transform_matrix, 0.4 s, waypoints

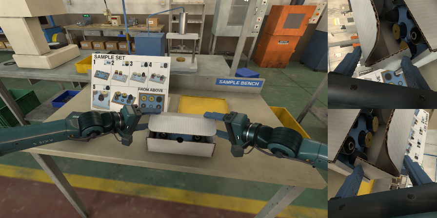R 537 -107 136, 63 71 -32, -2 43 90, 74. L 538 104 137, 61 -73 -32, 4 42 -90, 74. Base. Head 7 36. Camera 116 11 488, 81 10 -58, 12 -99 0
right matrix: -0.779 -0.022 0.626 0.537 0.559 0.428 0.710 -0.107 -0.284 0.903 -0.321 0.136; gripper: 0.074
left matrix: -0.792 0.037 0.609 0.538 -0.539 0.425 -0.727 0.104 -0.285 -0.905 -0.317 0.137; gripper: 0.074
base: 0.000 0.000 0.000
head: 0.122 0.621

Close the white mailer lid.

right matrix: -0.781 -0.021 0.625 0.529 0.558 0.428 0.711 -0.118 -0.282 0.904 -0.322 0.146
left matrix: -0.794 0.036 0.607 0.538 -0.539 0.422 -0.729 0.104 -0.283 -0.906 -0.316 0.138
base: 0.000 0.000 -0.001
head: 0.111 0.626
